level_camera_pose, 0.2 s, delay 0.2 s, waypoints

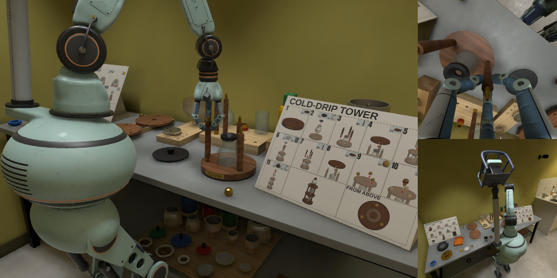R -1 317 1017, 0 100 0, -84 0 54, 14, tips 0 -15 146, 14 8 146, -12 7 146. Base. Camera 473, 0 34 94, 100 0 0
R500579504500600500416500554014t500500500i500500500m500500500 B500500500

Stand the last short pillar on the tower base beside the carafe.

R500582504500600500416500554000t500512494i486490491m513493493
